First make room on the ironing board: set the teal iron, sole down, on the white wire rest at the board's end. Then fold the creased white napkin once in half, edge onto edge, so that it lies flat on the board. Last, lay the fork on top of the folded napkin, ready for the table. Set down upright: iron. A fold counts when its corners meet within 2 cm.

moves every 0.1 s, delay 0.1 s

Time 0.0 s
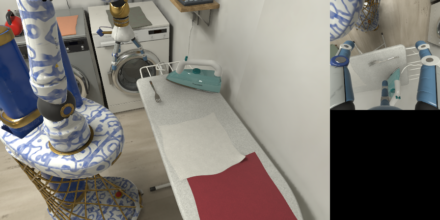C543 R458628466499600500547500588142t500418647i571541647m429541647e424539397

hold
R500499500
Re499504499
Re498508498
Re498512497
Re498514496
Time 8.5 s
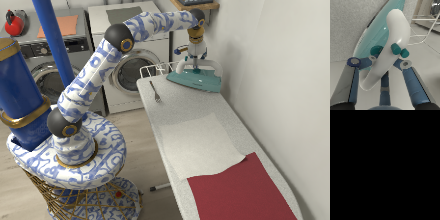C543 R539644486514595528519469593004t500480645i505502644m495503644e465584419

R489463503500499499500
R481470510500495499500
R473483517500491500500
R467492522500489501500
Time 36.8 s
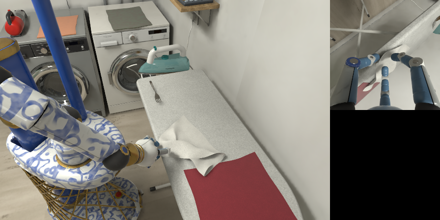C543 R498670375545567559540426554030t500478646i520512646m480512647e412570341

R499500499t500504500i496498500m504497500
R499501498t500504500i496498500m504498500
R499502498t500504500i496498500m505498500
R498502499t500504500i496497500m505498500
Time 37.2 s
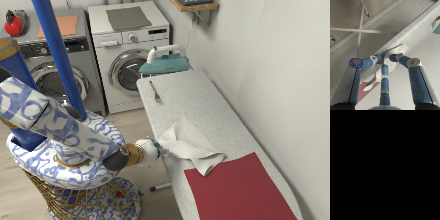C543 R497670375545567559540426554020t500483646i516510646m485509647e412570340

R498502498t500504500i496497500m505497500
R499502498t500504500i496497500m505497500
R499503498t500504500i496498500m505497500
R499503498t500504500i496498500m505497500
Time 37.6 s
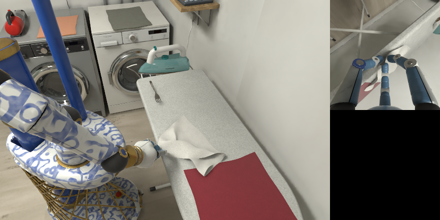C543 R497671374545567559540426554008t500488646i512507647m490506647e412571339

Rt500504500i496498500m505497500
Rt500505500i496497500m506496499
R499500500t500506500i496496500m506495499
Rt500502499i495496499m507495498
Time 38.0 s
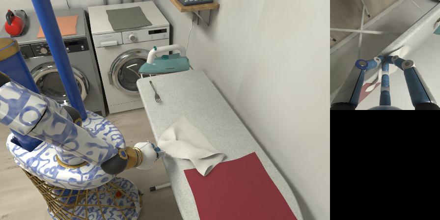C543 R496672374545567559540426554003t500490648i508506647m494505649e411571339

Ri494495499
Ri493495498
Rt500505498i496497498
Rt500513494i487492491m515490490
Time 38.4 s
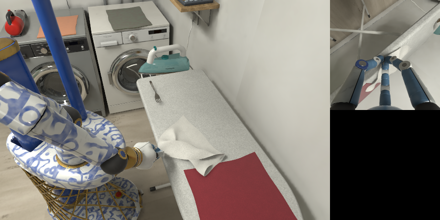C543 R496672374545567559540426554002t500488648i507504649m494503649e411571339

Rt500521488i477487482m525485480
Rt500526484i472483475m531482473
Rt500524485i473484476
Ri473484477m530483474
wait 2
R501496501498500501500
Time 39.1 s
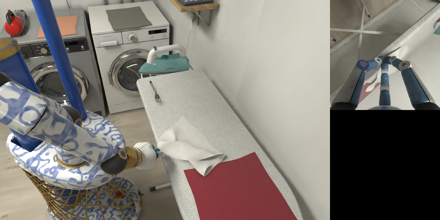C543 R496672374545567559540426554000t500492647i505503647m496502648e411571339

R502491504496500503500
R503483508493499505500
R504477511490499507500
R505477513488499508500
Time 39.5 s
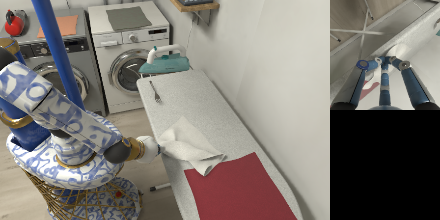C543 R497665376539576552545434561000t500492647i505503647m496502648e414563356

R506480516488498509500
R506483518488497510500
R508482520487497510500
R510483523486497510500
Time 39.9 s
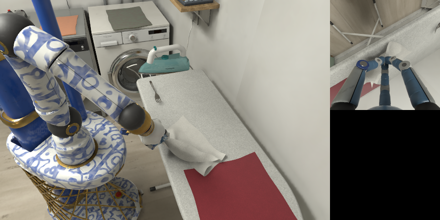C543 R499658383526589538550454573000t500493646i505503647m495502649e416559373

R512487525485498510500
R512490525485498510500
R512492526485497510500
R512495527486497509500
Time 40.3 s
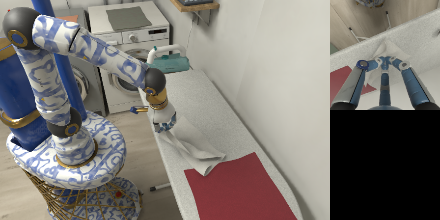C543 R504654393511598517552480583000t500493646i505503647m495503649e423558382

R513499528487497508500
R512502527488497507500
R512504527488496507500
R513507526489497506500
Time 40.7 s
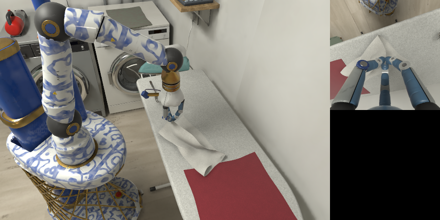C543 R508654404499600498549502587000t500494646i505504647m495503649e434561396

R513509526491498505500
R513512524493499504500
R513514523495499503500
R514515521496500502500
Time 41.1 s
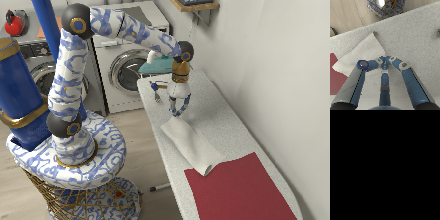C543 R514659415492599487546515587000t500494646i505504647m495503649e444567409

R514515520496500502500
R513516519496500501500e516518524
R512518517
R509516513
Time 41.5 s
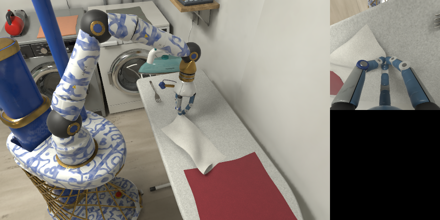C543 R519666423490598481546521586000t500494646i505504647m495503649e451575419

R506512508500500500500
R503506504
R501502501
hold
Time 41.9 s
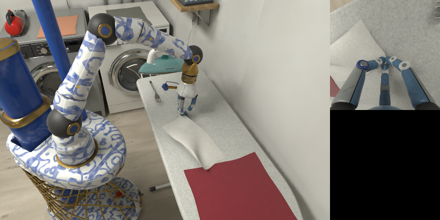C543 R521669425490598481546521586000t500494646i505504647m495503649e454577421

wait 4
Rt500519488i475484478m530483475
Rt500508494i487491488m517490486
Rt500491499i506502497m495503496
Rt500481501i517508500m484509498
Rt500481501i518508500m482510498
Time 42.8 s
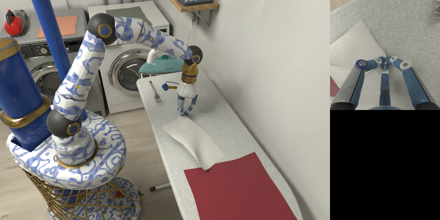C543 R521669425490598481546521586004t500488645i507506645m493505646e454577421

Rt500487501
Rt500496500i506503500m494504500
Ri501501501m498501501
Rt500501501m500500501
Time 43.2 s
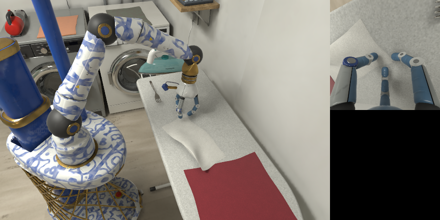C543 R521669425490598481546521586037t500473646i523513647m477513647e454577421

Rt500501500
Rt500501500
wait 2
R500491500t500504500i496498500m503498500
R500482500t500505500i495497500m504497500
R500474499i495497500m505497500
R501471496t500505500i495497500m505497500
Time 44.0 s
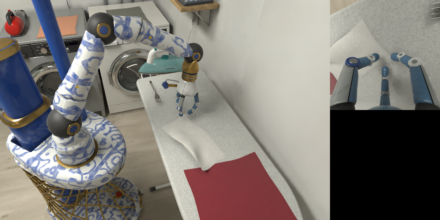C543 R521665425490598481546521586029t500478646i519511647m480511647e452575419

R503478486501504499500t500505500i495497500m505497500
R506488476502508498500t500505500i495497499m505497500
R508496469503510498500t500505500i494497499m505497500
R509499466503510497500t500505500i495497500m505497500
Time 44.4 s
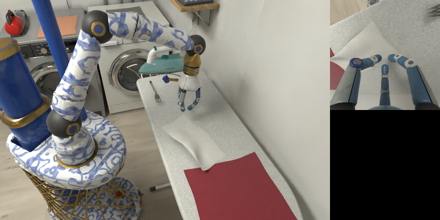C543 R523657418491598484553518583016t500484646i513508647m486508647e452572414

R509500465503510497500t500505500i496497500m505497500e503497490
R508500464503511497500t500505500i496497500m505497500e504498491
R509500465503511497500t500505500i495497500m505497500
R509500465503510497500t500505500i495498500m505497499
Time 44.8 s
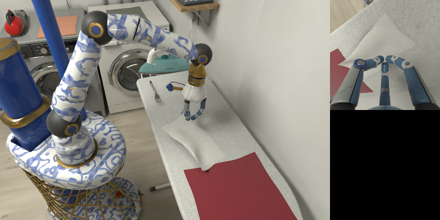C543 R527657403493599490566512574004t500490647i508504647m491505647e454571409

R509500464503510497500t500505500i496498499m505497499
R509500463503511497500t500503498i495497497m505497497
R509500464503511497500t500505497i493496496m507496496
R509501464503511497500m507496496
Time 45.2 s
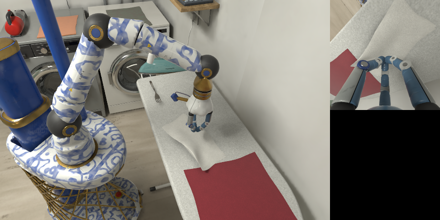C543 R531657388496600496577506564000t500492647i506504647m493504647e457572404

R507502466503510497500t500505498
R505505470502509497500
R498514478501506498500
R491524486e502501499
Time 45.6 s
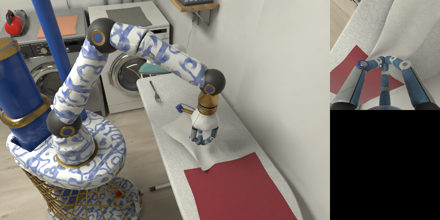C543 R534659375499600500585500552000t500493647i506504647m494504647e461572399

R483526488e498499500
R479522488
R479515488t500506498i492495496m509495496
R484509491t500509496i488493493m513493493
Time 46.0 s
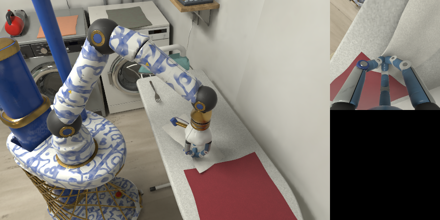C543 R527669369500600500586500551000t500493647i506504647m494504647e459571398

R491504495t500510495i486492492m514492492
R497501498
hold
hold
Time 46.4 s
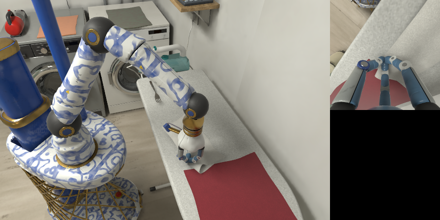C543 R524671368500600500586500551000t500493647i506503648m494503648e458571397

hold
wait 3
R500493500
R500485500
R501479499
